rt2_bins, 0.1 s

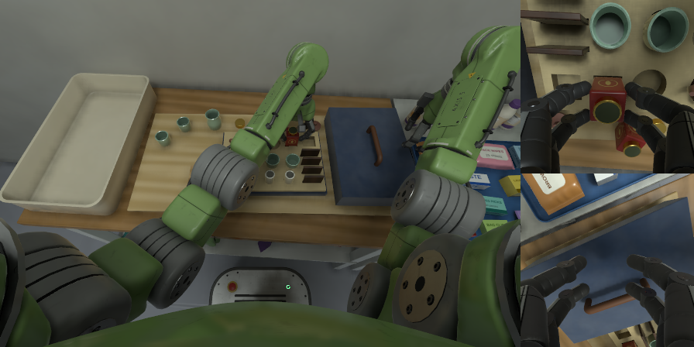R 487 -421 162, 0 0 -100, -92 40 0, 44, tips 18 -30 147, 18 30 147, -18 30 147, -18 -30 147. L 556 -102 90, 2 0 -100, -1 100 0, 35, tips 19 26 146, 18 -25 146, -18 -26 146, -18 26 146. Base. Head 0 62. Camera 98 -2 685, 47 0 -88, 0 -100 0

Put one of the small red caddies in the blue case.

0 128 128 128 128 128 128 166 128 128 128 128 128 128 128 128 128 128 128 128 128 128 123 128 128 128 213 128 128 128 128 128 128 128 128 128 128 128 128 128 128 128 128 128
